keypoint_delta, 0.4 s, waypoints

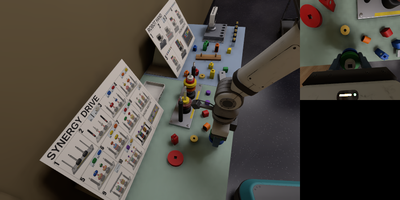R 170 585 332, 0 100 0, 38 0 93, 52. Camera 638, -9 73 67, 99 12 0

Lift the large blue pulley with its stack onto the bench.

R501532498503501509495501490
